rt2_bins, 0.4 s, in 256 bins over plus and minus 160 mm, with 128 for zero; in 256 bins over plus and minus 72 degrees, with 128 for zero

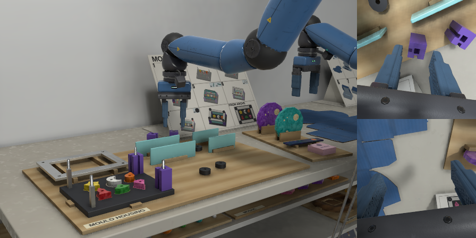R 486 -272 141, 0 0 -100, 0 100 0, 94. L 594 228 80, 0 1 -100, 62 78 0, 40. Base. Camera -318 960 345, 75 -62 -21, -63 -77 1

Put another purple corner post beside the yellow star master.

0 128 128 128 128 128 128 0 128 128 127 128 128 129 146 128 128 128
